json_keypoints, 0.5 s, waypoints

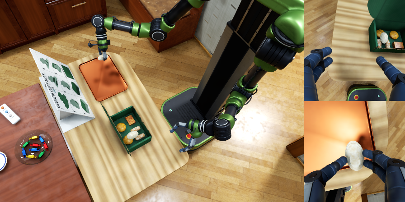R 534 -479 91, 7 -2 -100, -20 -98 0, 30, tips 0 -23 145, 12 24 146, -12 25 146. L 478 242 204, 64 -9 -76, -7 -100 6, 89, tips 0 54 146, 12 -53 147, -12 -52 147. Base. Camera 848 448 1319, -30 -36 -88, -85 53 7
{"right": {"points": [525.0, -476.6, 210.5, 538.9, -454.2, 90.8, 528.8, -503.0, 90.9], "thumb": [0.0, -22.6, 144.6], "index": [11.5, 24.0, 146.1], "middle": [-11.5, 24.5, 146.0]}, "left": {"points": [401.4, 253.0, 295.6, 474.2, 187.5, 207.4, 482.1, 295.8, 200.7], "thumb": [0.0, 53.5, 145.5], "index": [11.5, -52.6, 146.9], "middle": [-11.5, -52.1, 147.0]}, "base": [0.0, 0.0, 0.000]}

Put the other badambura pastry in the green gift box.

{"right": {"points": [526.9, -469.7, 214.2, 538.9, -455.1, 94.5, 532.2, -487.6, 94.5], "thumb": [0.0, -16.0, 142.6], "index": [11.5, 18.3, 144.8], "middle": [-11.5, 17.9, 144.7]}, "left": {"points": [401.7, 252.7, 295.5, 474.5, 187.1, 207.3, 482.5, 295.8, 200.5], "thumb": [0.0, 53.8, 145.5], "index": [11.5, -52.6, 146.8], "middle": [-11.5, -52.5, 147.0]}, "base": [0.0, -0.2, 0.000]}
